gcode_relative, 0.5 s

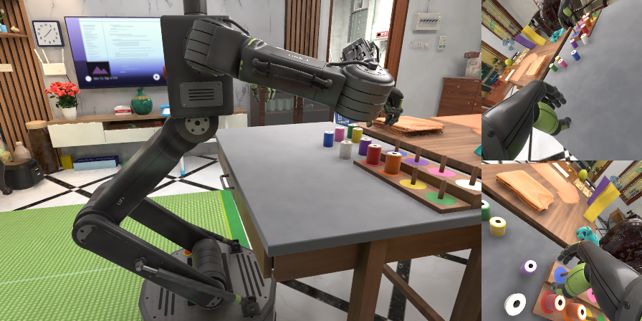R 545 -120 863, 1 0 -100, 100 -1 1, 48, tips 15 15 125, 23 79 126, 6 79 125, -10 40 66, -21 39 60. L 305 357 885, 7 -6 -100, -76 65 -9, 30, tips 15 -25 124, 21 -69 126, 4 -69 125, -12 -69 122, -28 -72 109. Base. Camera -14 -855 1041, 16 93 -33, 98 -18 -2

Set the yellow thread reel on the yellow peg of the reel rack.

T1 G91 G1 X34.3 Y105.0 Z-1.8 A-0.6 B0.2 C14.0 S52.6
T1 M100 (thumb) -0.1 -1.8 0.0
T1 M100 (index) 0.0 1.9 0.0
T1 M100 (middle) 0.0 2.8 0.0
T2 G91 G1 X0.0 Y0.0 Z0.0 A0.0 B0.0 C0.0 S29.5
